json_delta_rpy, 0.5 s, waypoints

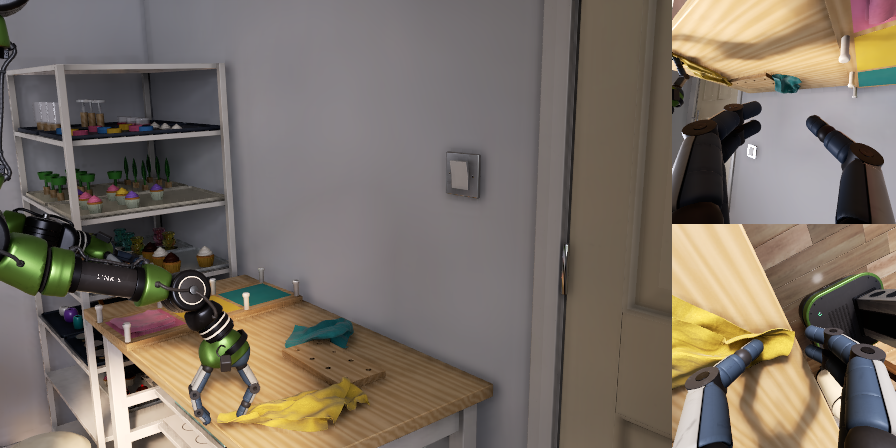R 357 -294 800, -12 -6 -99, -93 36 9, 46, tips 0 -32 145, 12 31 146, -12 31 146. L 389 124 962, 71 -50 -50, 58 81 0, 50, tips 0 34 146, 12 -33 147, -12 -33 147. Base. Camera -134 -1303 1383, 59 78 -21, 80 -60 -3

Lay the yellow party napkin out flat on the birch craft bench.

{"right": {"position": {"x": -1.2, "y": 0.8, "z": -3.7}, "rotation": {"roll": -2.3, "pitch": -6.4, "yaw": 0.9}, "grip": 0.37, "thumb": {"thumb_x": 0.0, "thumb_y": 0.0, "thumb_z": 1.0}, "index": {"index_x": 0.0, "index_y": 0.4, "index_z": 0.1}, "middle": {"middle_x": 0.0, "middle_y": 0.4, "middle_z": 0.1}}, "left": {"position": {"x": -0.3, "y": 0.3, "z": 0.9}, "rotation": {"roll": 0.6, "pitch": 0.1, "yaw": -0.1}, "thumb": {"thumb_x": 0.0, "thumb_y": 0.1, "thumb_z": -0.1}, "index": {"index_x": 0.0, "index_y": 0.2, "index_z": -0.1}, "middle": {"middle_x": 0.0, "middle_y": -0.1, "middle_z": -0.1}}, "base": {"forward": 0.4, "left": 0.0, "turn_left": 0.0}}
